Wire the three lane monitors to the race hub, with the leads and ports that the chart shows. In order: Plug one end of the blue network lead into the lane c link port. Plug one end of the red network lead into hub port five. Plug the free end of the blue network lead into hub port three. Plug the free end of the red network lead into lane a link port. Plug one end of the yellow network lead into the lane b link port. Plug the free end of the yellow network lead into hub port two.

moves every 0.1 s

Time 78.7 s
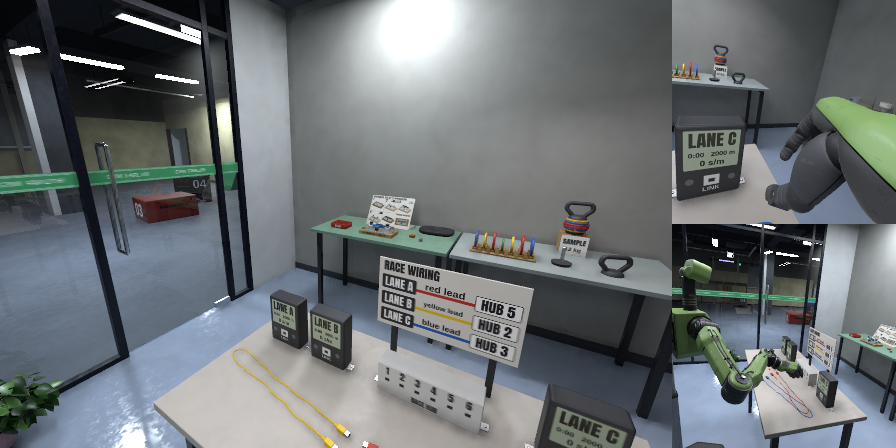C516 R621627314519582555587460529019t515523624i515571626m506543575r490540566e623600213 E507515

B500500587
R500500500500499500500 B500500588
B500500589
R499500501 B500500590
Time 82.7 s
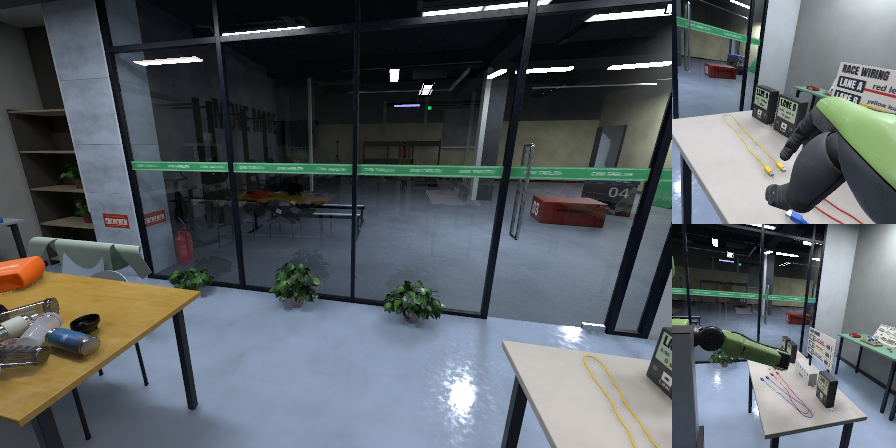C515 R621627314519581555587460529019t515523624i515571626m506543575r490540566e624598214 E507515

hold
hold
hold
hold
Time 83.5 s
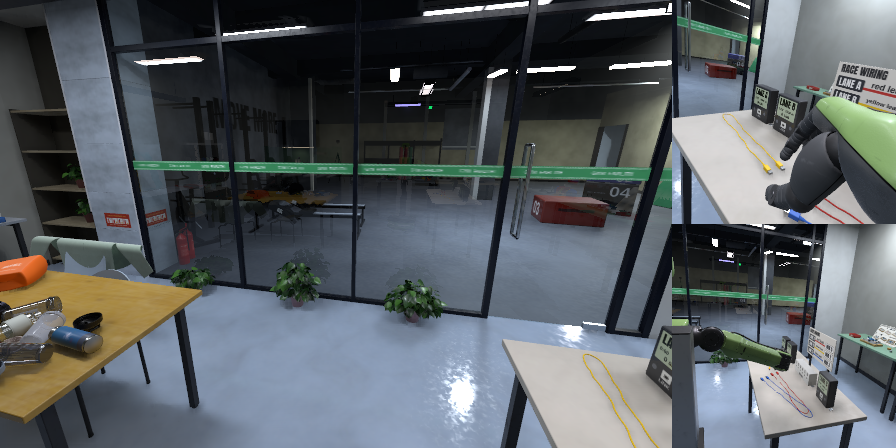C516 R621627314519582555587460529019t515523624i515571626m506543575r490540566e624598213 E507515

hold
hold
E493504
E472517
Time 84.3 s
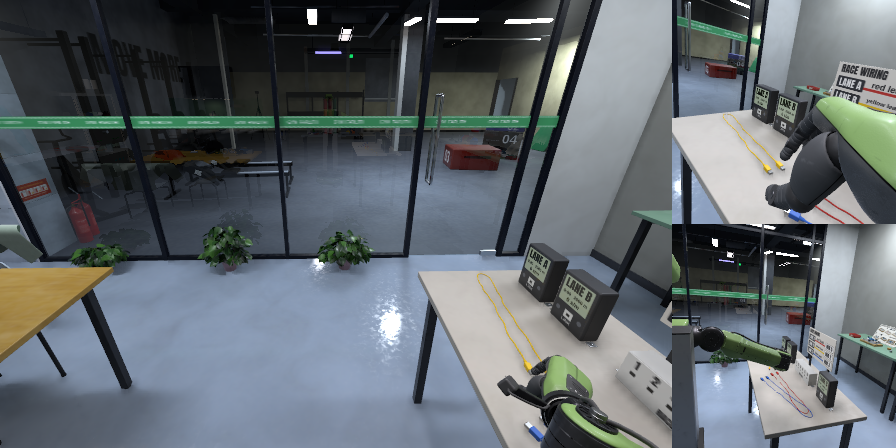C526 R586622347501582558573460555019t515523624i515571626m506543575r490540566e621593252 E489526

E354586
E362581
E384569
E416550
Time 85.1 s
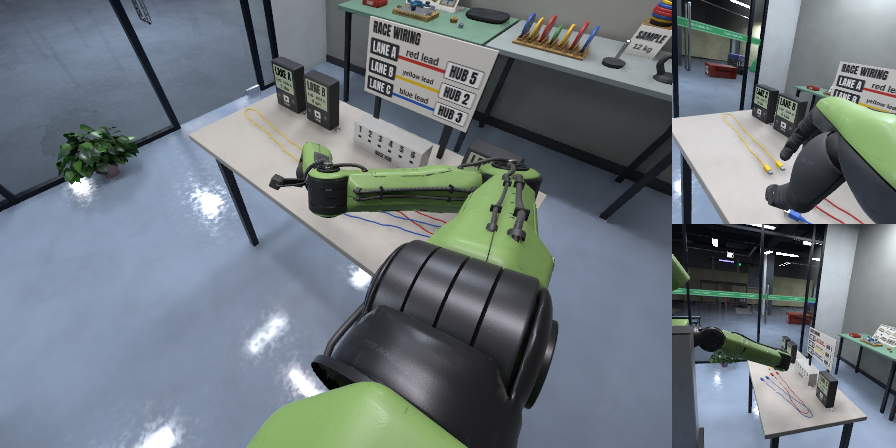C552 R479611374461582543516460590019t515523624i515571626m506543575r490540566e569581329 E446552

hold
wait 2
R507511505498502500500
R514522510497503500500
R520532514495504500500
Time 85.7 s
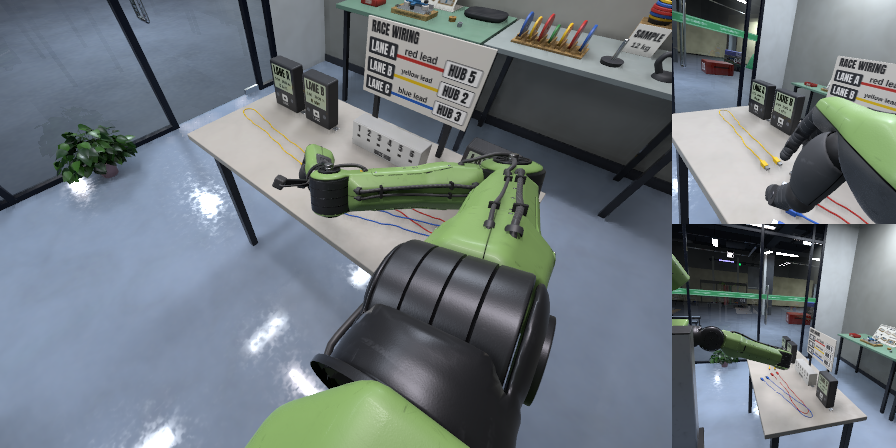C552 R482615376462582542518462591019t515523624i515571626m506543575r490540566e570578330 E446552

R523537516494505501500
R526541517493505503500
R526542517492505504500
R526542517491505506500
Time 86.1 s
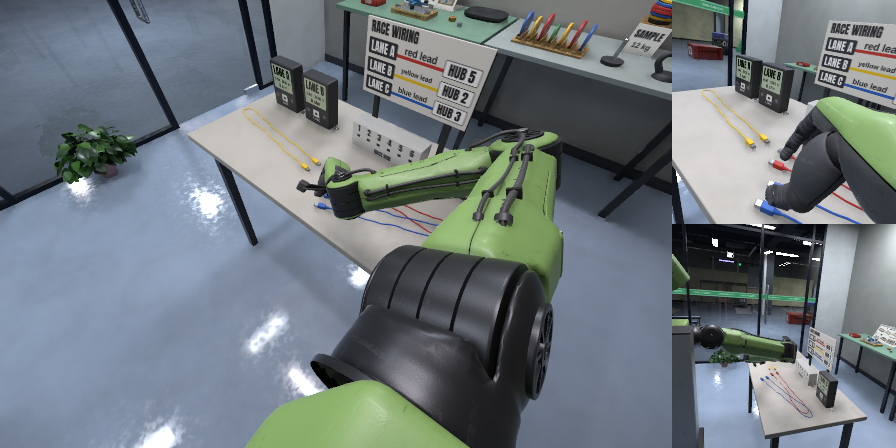C552 R491631383462585536525471593019t515523624i515571626m506543575r490540566e573570331 E446552

R527542517490505509500
R527538516489504511500
R525534514489504512500
R521528511490504513500
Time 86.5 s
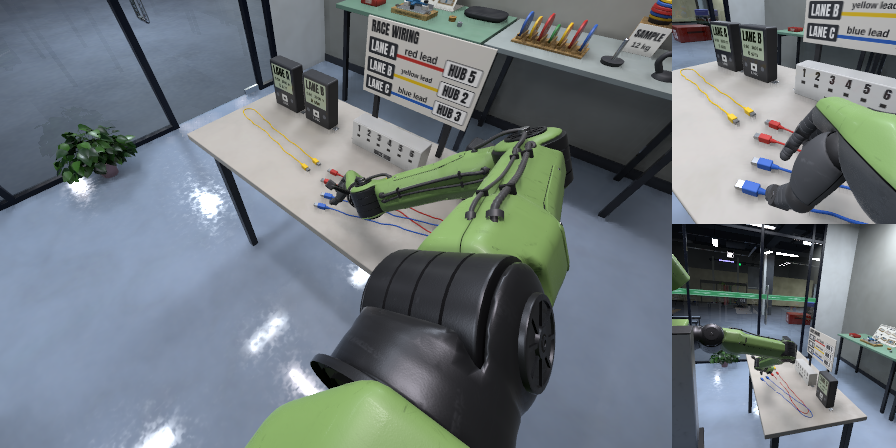C552 R501647390451583526533490594019t515523624i515571626m506543575r490540566e574568330 E446552

R517523509491505513500
R510513504494503508500
R504505501498501503500
hold
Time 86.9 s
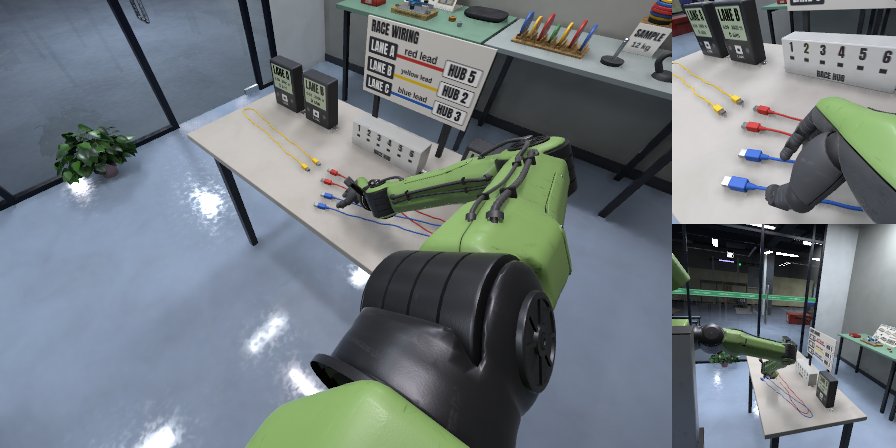C552 R505654392442579521538503593019t515523624i515571626m506543575r490540566e576570328 E446552

R499499500
hold
hold
R492503503501500504500
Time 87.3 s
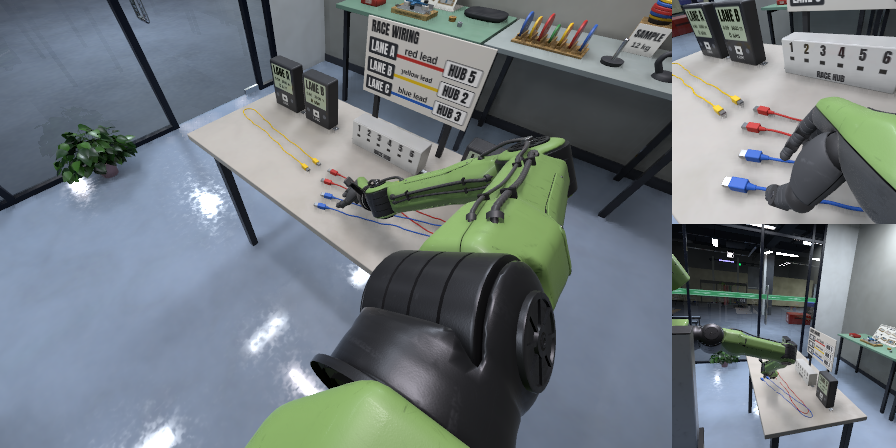C552 R505654392442579521538503593019t515523624i515571626m506543575r490540566e576570328 E446552

R482506507503499509500
R476510509504499509500
R475512509505498506500
R477515508504498502500
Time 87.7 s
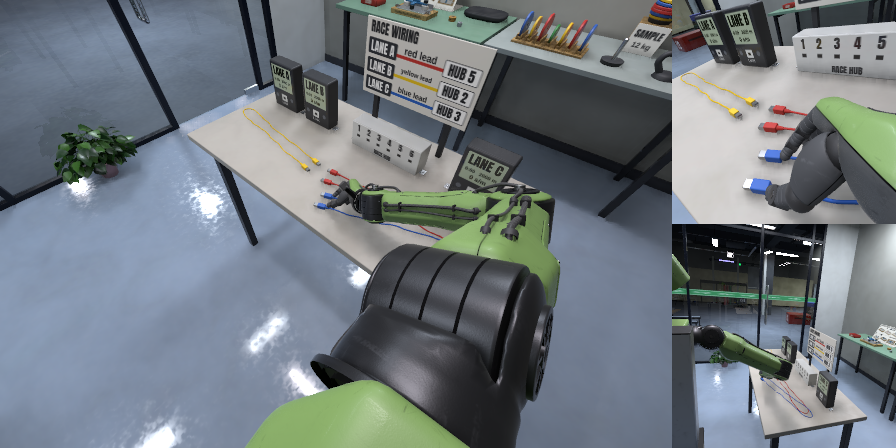C552 R497657395434571523536502593019t515523624i515571626m506543575r490540566e574590319 E446552

R481516507504498499500
R487515505503498498500
R493513503
R497511502
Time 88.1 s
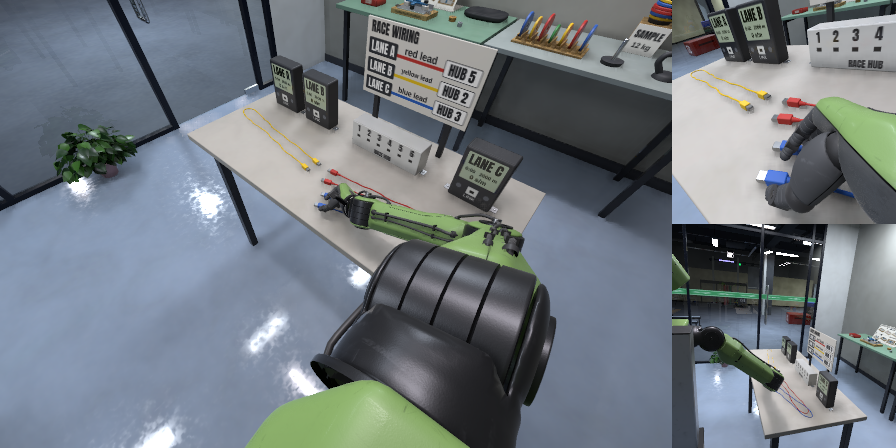C552 R491663397434571524533498594019t515523624i515571626m506543575r490540566e567603314 E446552

R498509501500500499500
hold
hold
hold
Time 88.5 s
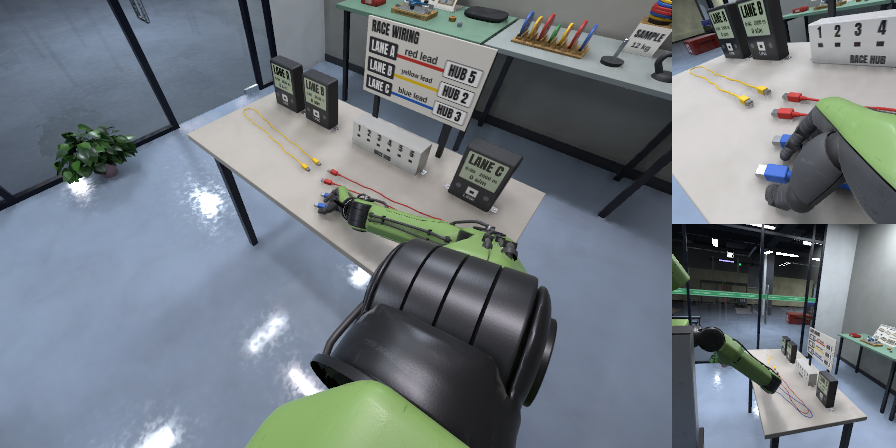C552 R491666397435572524533498594019t515523624i515571626m506543575r490540566e565605313 E446552

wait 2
Rt500504500i500495500
Ri500494500
Rt500504500i500494500
Rt499504500i500494500
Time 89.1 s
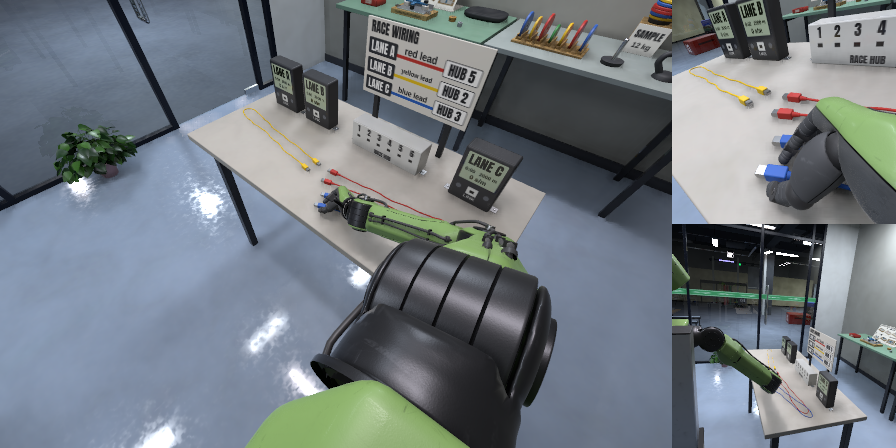C552 R491666397435572524533498594012t516527624i515565626m506543574r490540566e565605314 E446552

Ri500494500
Rt500504500i501493500
Rt500504500i501493499
Rt500504500i501493500
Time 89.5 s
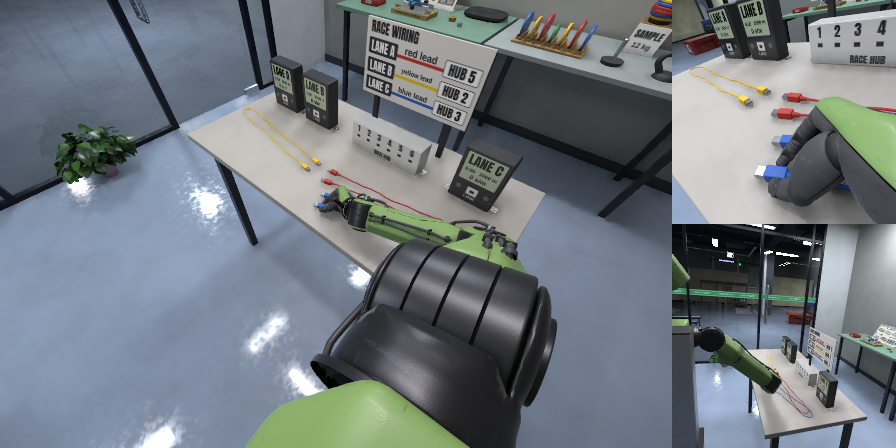C552 R491666397435572524533498594005t515531624i516558626m506543574r490540566e565605314 E446552

Rt500501500i500497499
Rt501506498i501493497m500500498r500500499
Rt501511496i502489495m500500497r500500497
Rt501514495i502488495m500500497
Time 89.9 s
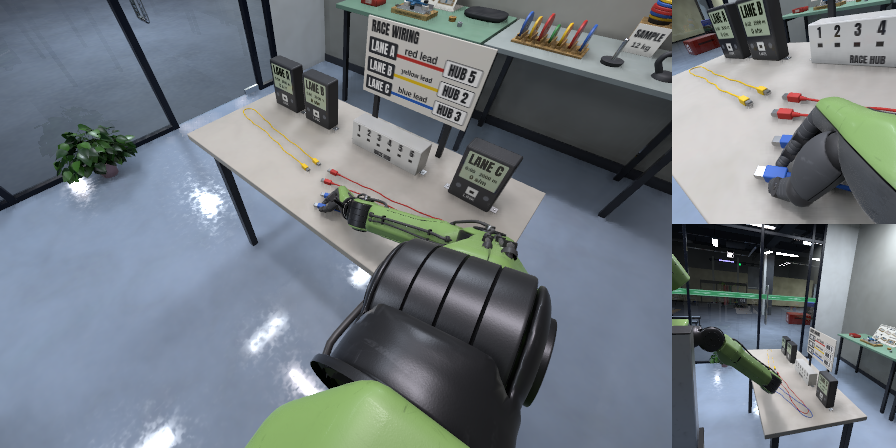C552 R491666397435572524533498594004t515531624i516556625m506543572r490540564e565605314 E446552

Rt501513496i502488496m500500497r500500497
Rm500500497r500500497
Rm500500497
Rm500500497r500500497
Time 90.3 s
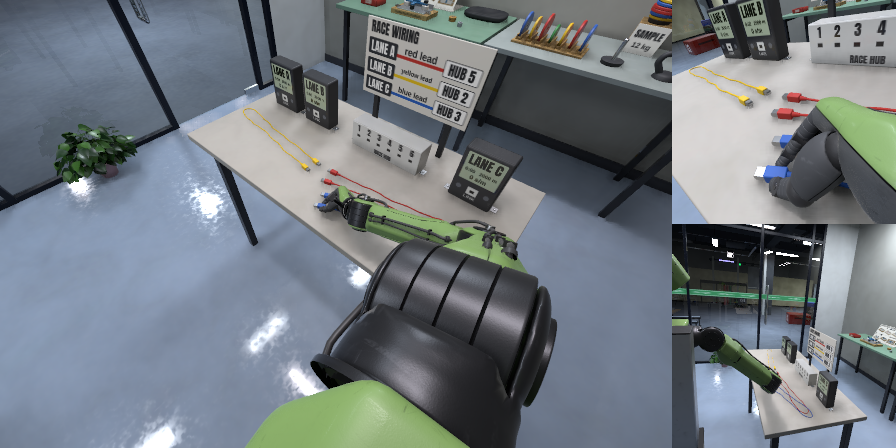C552 R491666397435572524533498594004t515532624i516556625m506544569r490540561e565605314 E446552

hold
R500499499t502515495i502485494m500500497r500501497
R500493499500501500500t503524491i504477489m500500497
R501485498500502499500t504527489i505474487m500500497r500501498
R505480494500503495500i505474487m500500497r500501498
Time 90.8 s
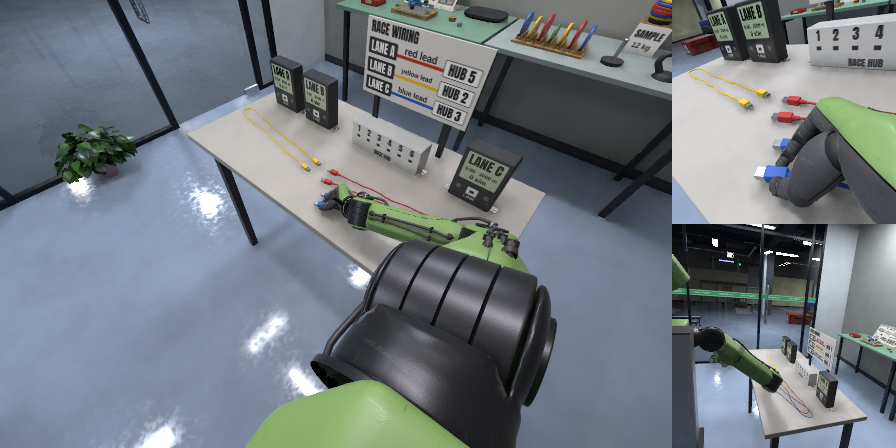C552 R491663397435572525534498594003t515532624i516556625m506544565r490541558e567603315 E446552

R511479489500505491500i505474487m500501498
R514481485500507490500r500501499
R516484483499508490500
R518487481499510490500
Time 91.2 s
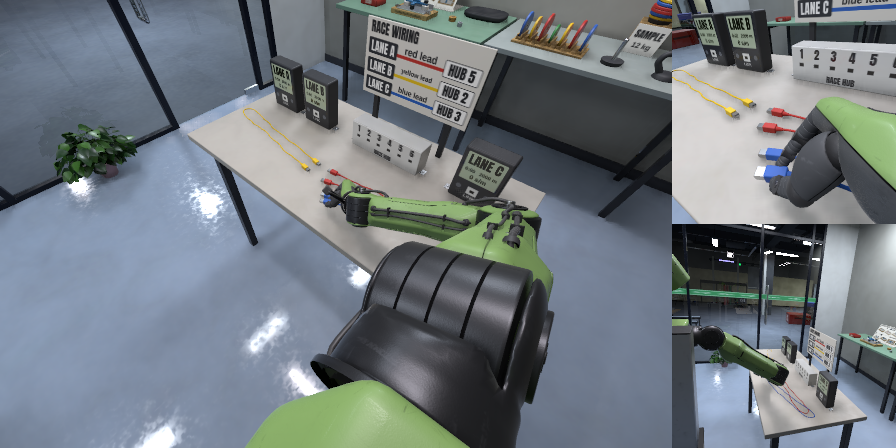C552 R497655392448580530542493590003t515532623i516556625m506545563r490543556e573593318 E446552

R520489480499512491500
R521491479499514492500
R522493478499515493500
R524493476500516494500
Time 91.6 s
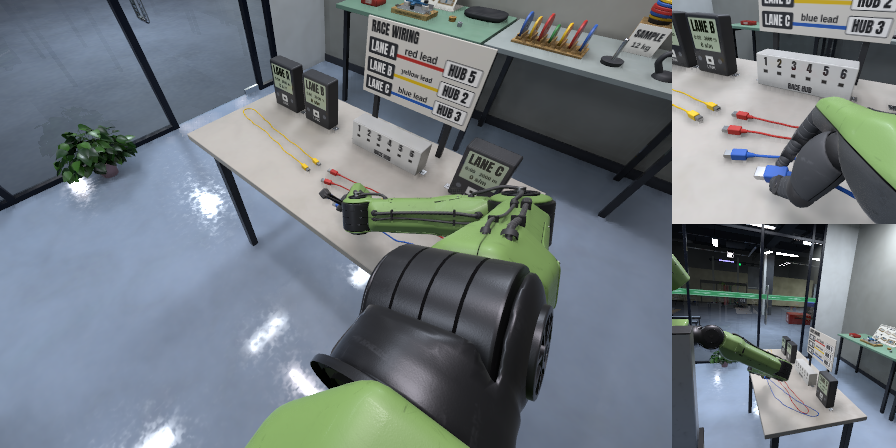C552 R507651384464585538557488581003t515532623i516556625m506545563r490543556e576588320 E446552

R525493476500516495500
R523494478500515495500
R519496481500513496500
R511498488
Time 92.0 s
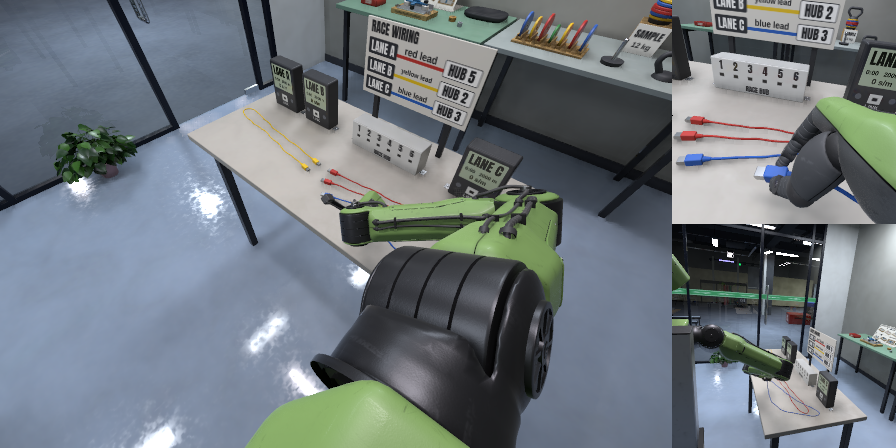C552 R517648375478587544572484568003t515532623i516556625m506545563r490543556e577587319 E446552

R504500496500503499500
R501500500
hold
hold
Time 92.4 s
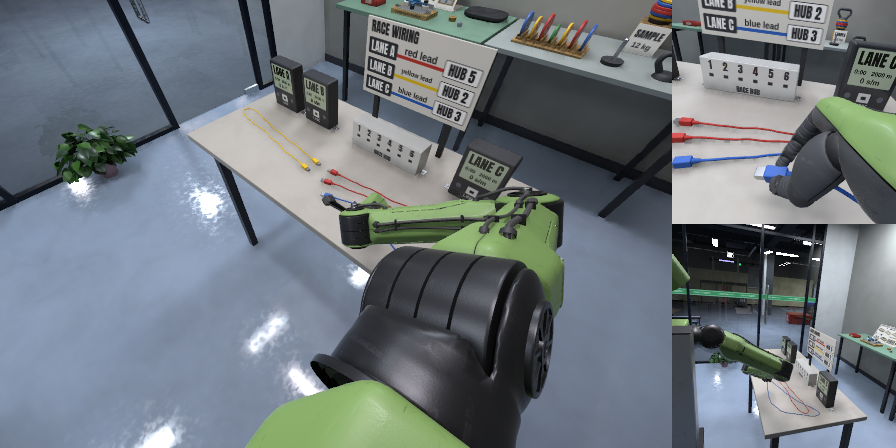C552 R519648374480587545574483566003t515532623i516556625m506545563r490543556e578587318 E446552

hold
B506500498
B517500493
B532500486
B546499480
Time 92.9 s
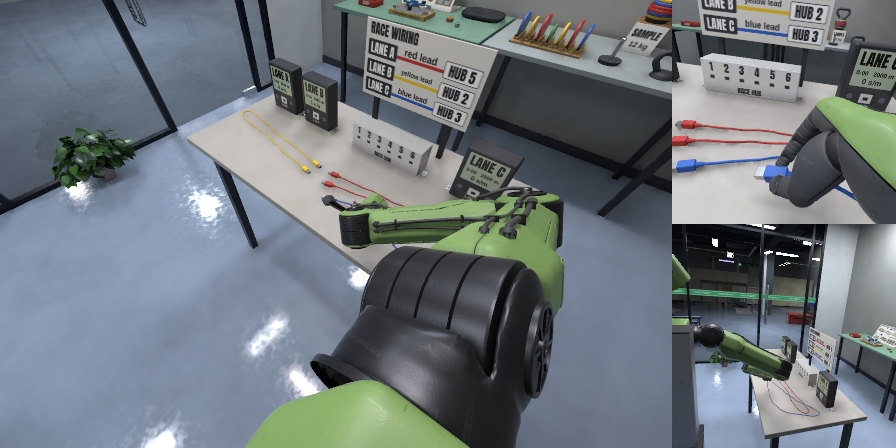C552 R518648375479587545574483566003t515532623i516556625m506545563r490543556e576587319 E446552

B556499475
R499501501 B562498473
B563498473
B561498474
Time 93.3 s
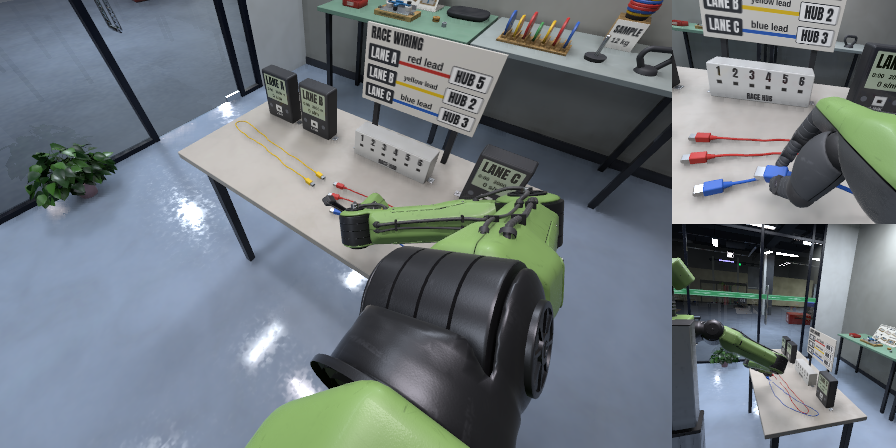C552 R519648374480587545574483566003t515532623i516556625m506545563r490543556e578587318 E446552

B555499478
B545499482
R500499499 B532499487
B517500493
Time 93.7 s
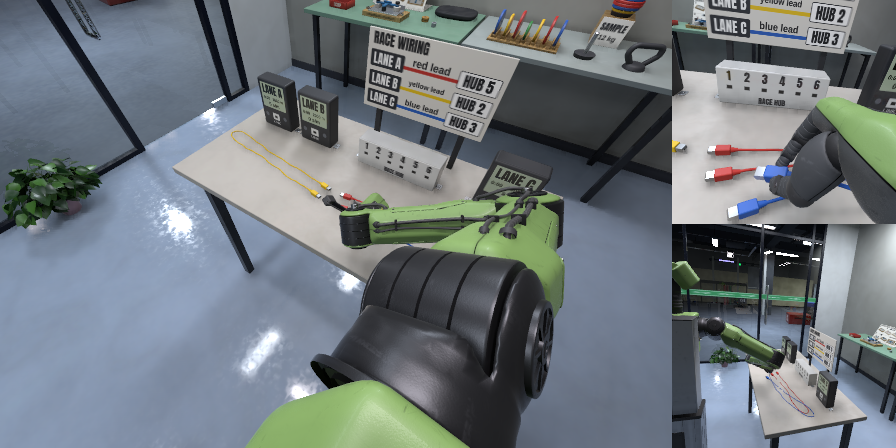C552 R519648374480587545573483566003t515532623i516556625m506545563r490543556e579587318 E446552

B505500494
B500500484
R502499499 B499500466
B500500450
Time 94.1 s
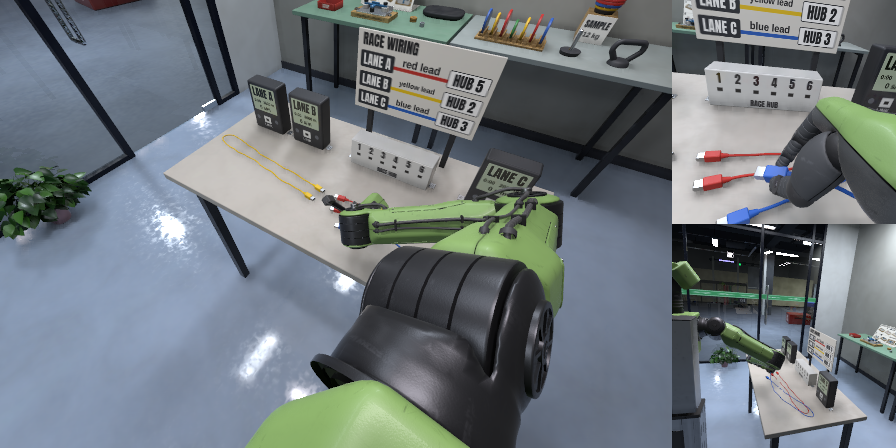C552 R518648374480587545574483566003t515532623i516556625m506545563r490543556e578587319 E446552

R501501500 B500500437
B500500430
B500500427
B500500430
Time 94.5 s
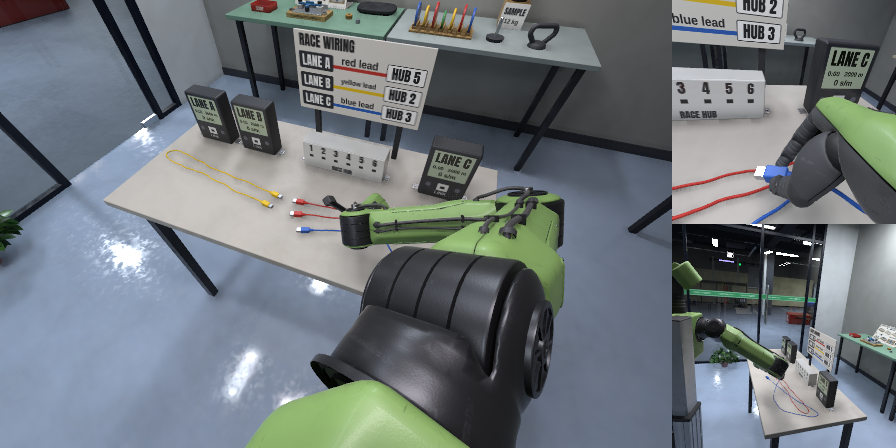C552 R519648374480587545574483566003t515532623i516556625m506545563r490543556e578587318 E446552

B500500437
B500500449
B500500463
R499499500 B500500480
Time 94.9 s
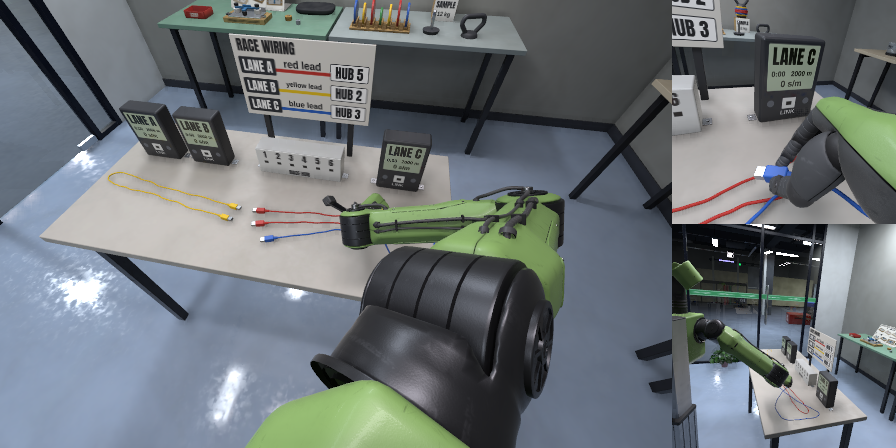C552 R519648374480587545574483566003t515532623i516556625m506545563r490543556e578587318 E446552

hold
R498499500
hold
Rt505527489m500500499
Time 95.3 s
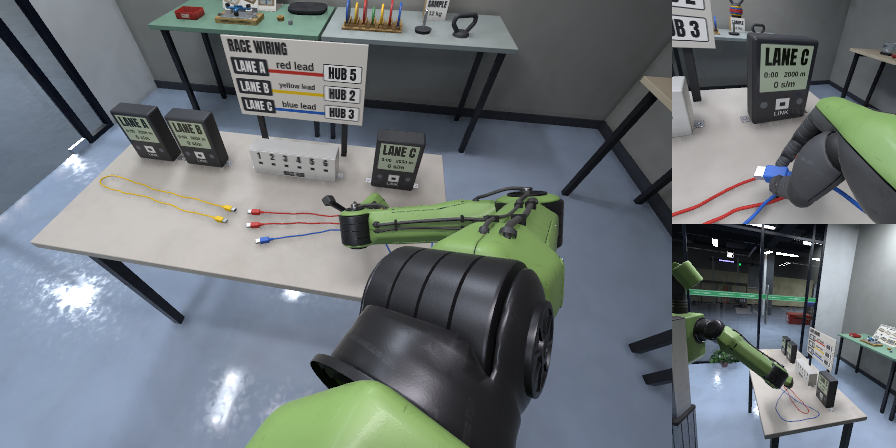C552 R519648374480587545573483566003t515532623i516556625m506545563r490543556e578587318 E446552

hold
R500500500
hold
hold
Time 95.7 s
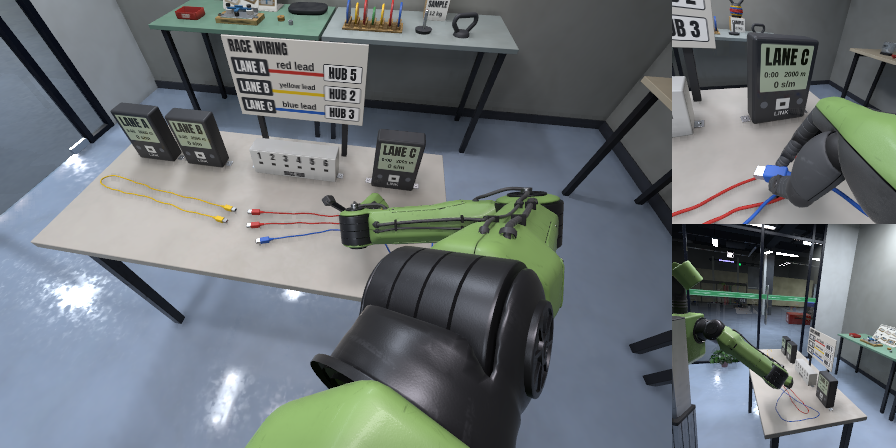C552 R518648374480587545574483566003t516532624i516556625m506545562r490543556e578587318 E446552

hold
hold
R508502506502507501500
R516505513503514502500
R519506516504518503500
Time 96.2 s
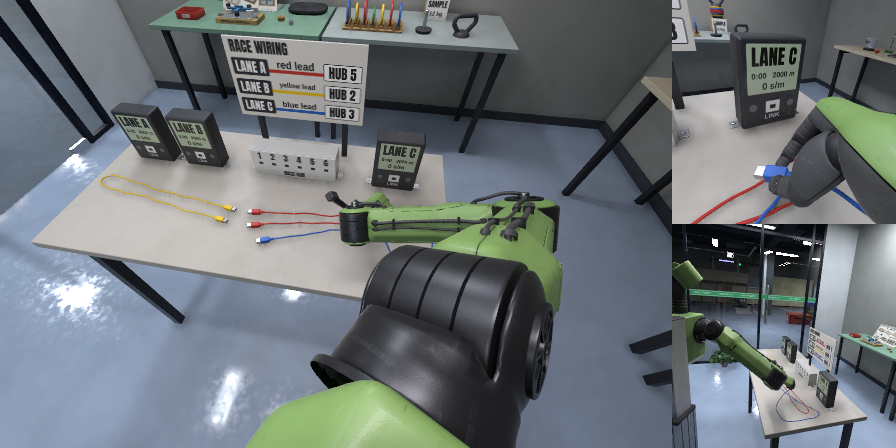C552 R523649378484585549582483555003t516532624i516556625m506545562r490543556e577589318 E446552

R519505516504518503500
R519504516505518503500
R519504516505518503500
R518504517505518503500
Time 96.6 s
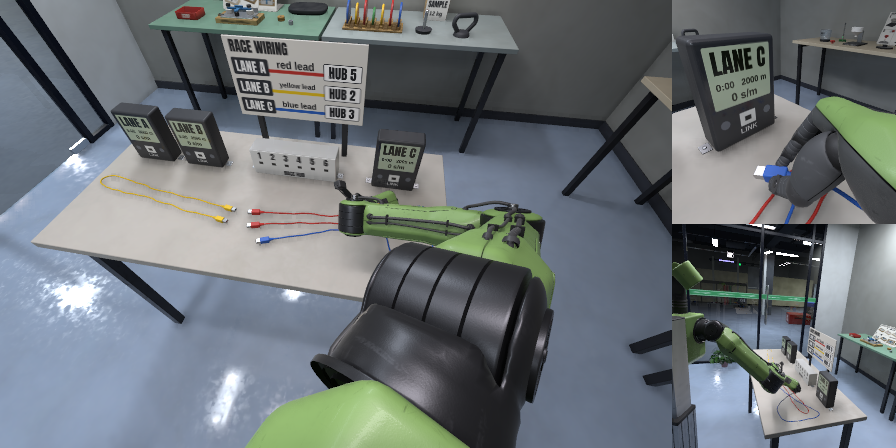C552 R531651385494582558594485532003t516532624i516556625m506545562r490543556e573595317 E446552

R517504517505518503500
R517504517505518503500
R517504517505518504500
R518504518506518504500
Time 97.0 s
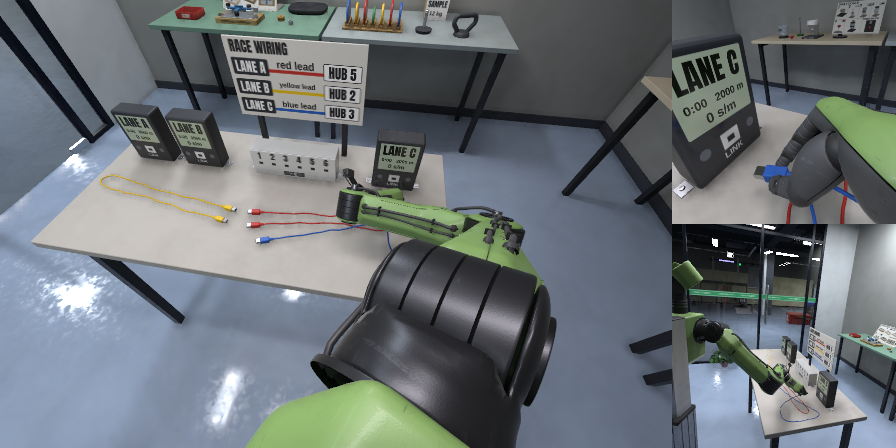C552 R538653392505577563599489506003t516532624i516556625m506545562r490543556e568600317 E446552

R518504519506517504500
R517504521506517504500
R515504522506516505500
R511503522504511504500
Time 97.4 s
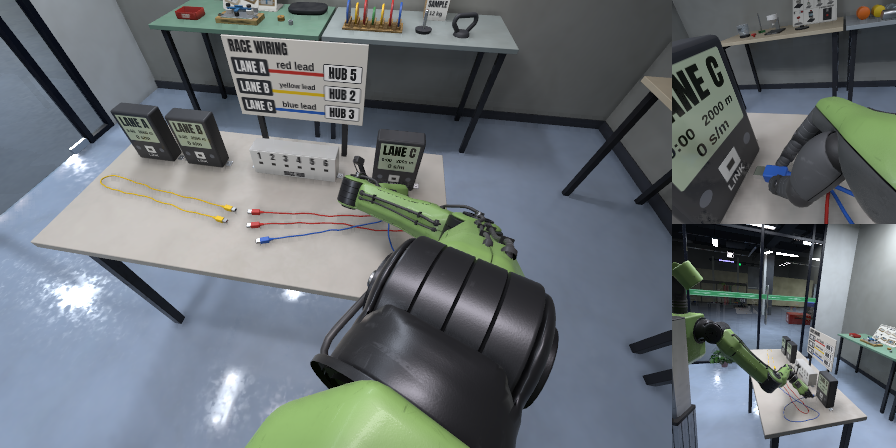C552 R545655401515573567598496482003t516532624i516556625m506545562r490543556e560603320 E446552

R507501521502506503500
R504499517
R502499512500500501500
R501499506
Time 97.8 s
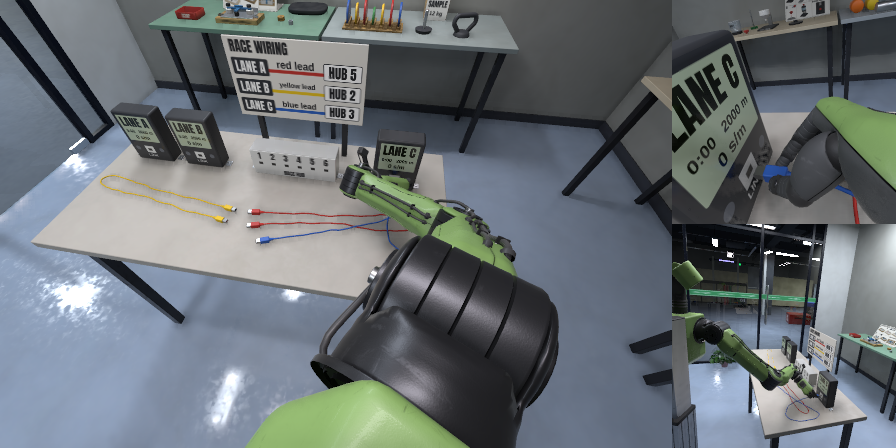C552 R547655407515573567598499479003t516532624i516556625m506545562r490543556e556603323 E446552

R500499502
hold
hold
R500499501
R500499502501500501500
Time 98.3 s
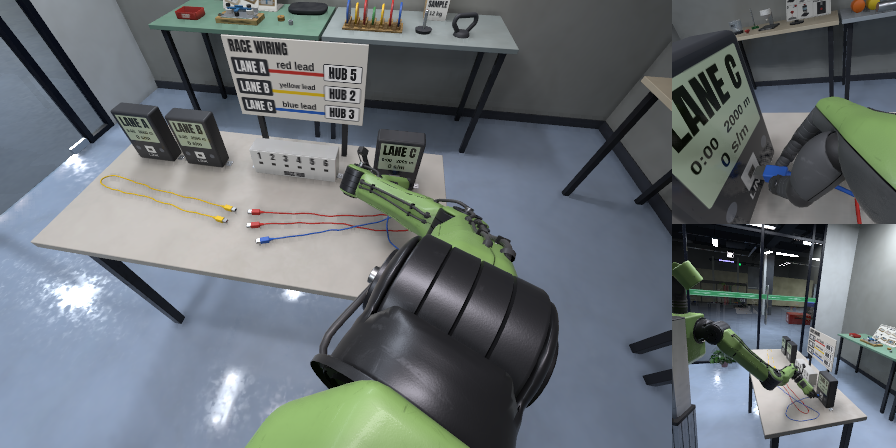C552 R547655408515573567598499479003t516532624i516556625m506545562r490543556e555603323 E446552

R500499503
R501500504
R501499505499500500500
R500499505
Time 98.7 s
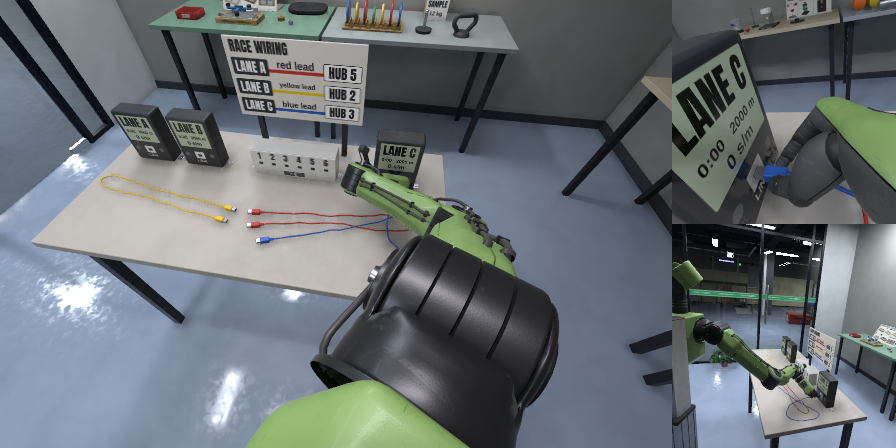C552 R547655409515573567598500479003t516532624i516556625m506545562r490543556e555603324 E446552

hold
hold
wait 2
R500500502
R500500504500500501500
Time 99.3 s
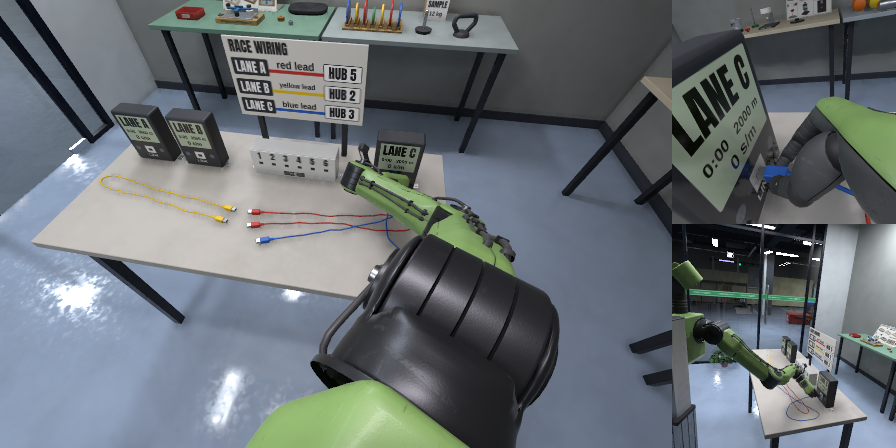C552 R547655410515573566598500479003t515532624i516556625m506545562r490543556e554603324 E446552

R500500507
R500500508
R500500509499499501500
R500500510
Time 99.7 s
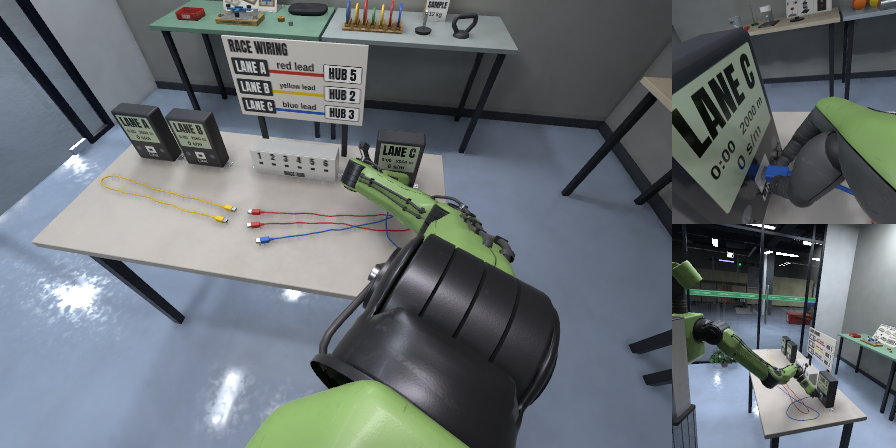C552 R547655412514574566598500479003t514533623i516556625m506545562r490543556e552603325 E446552

R500500511
R500500509
hold
R500500507
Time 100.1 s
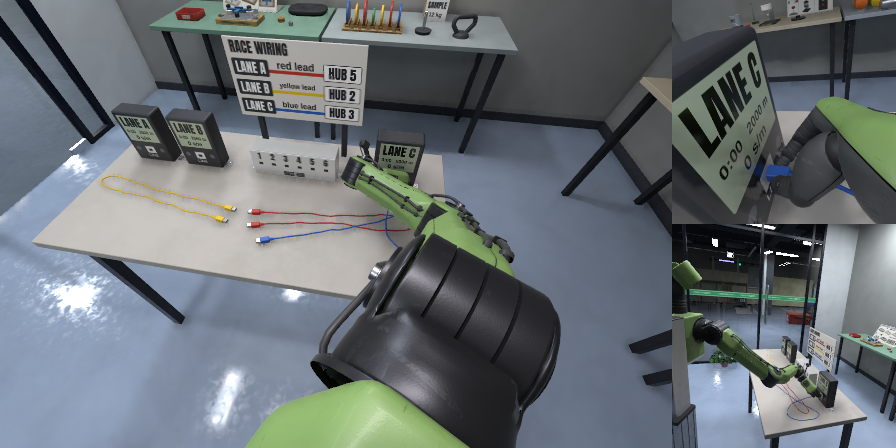C552 R547655414514575565598501479002t513534623i516557625m506545562r490543556e551603326 E446552

hold
Rt507522492i505475489
R499500504t506518494i504479491
R499500502t506515496i503482493
R500500500501500500500t506512497i503483494
R500500498t505511497i502485495
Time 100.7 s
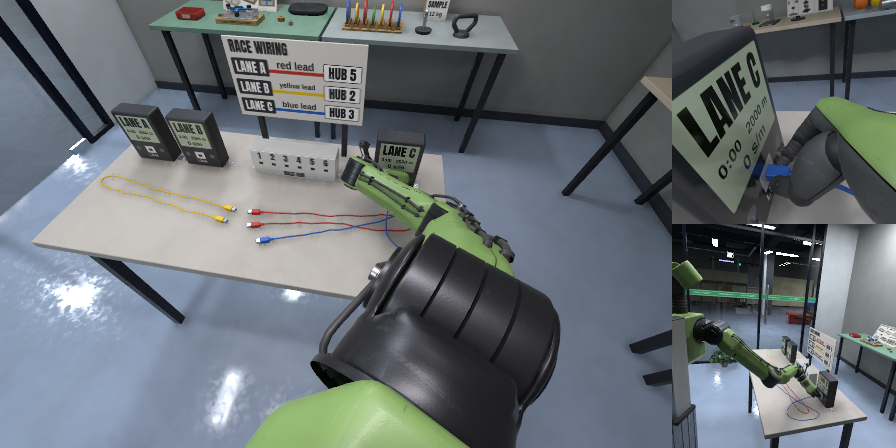C552 R547655413514574566598500479003t514533624i516557626m506545562r490543556e552602325 E446552

R500501497501500500500i502486495
R500501495t504510497i502487495
hold
R500500497500500500500t502510497i502489496
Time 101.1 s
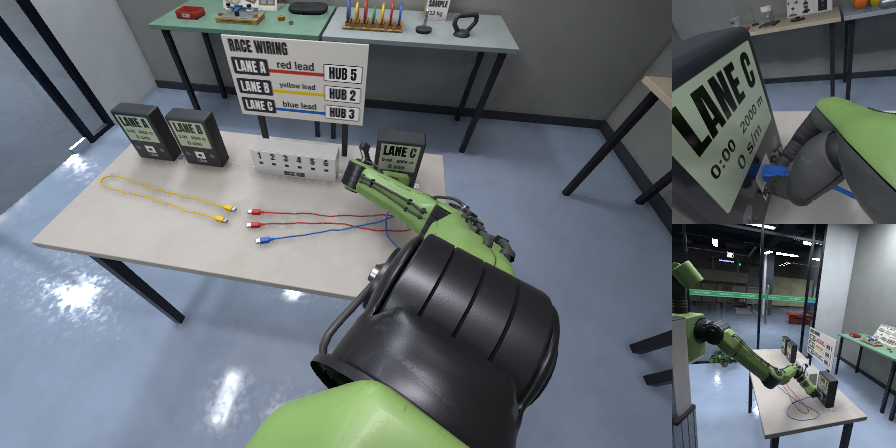C552 R547655411514573567598500479004t517531624i516556625m506545562r490543556e553602324 E446552

hold
Ri502490497
Rt500508498i501493498
Rt500503499i500497499
Rt500499500i499500500
Rt500498500i499502500
Rt500497500i500503500
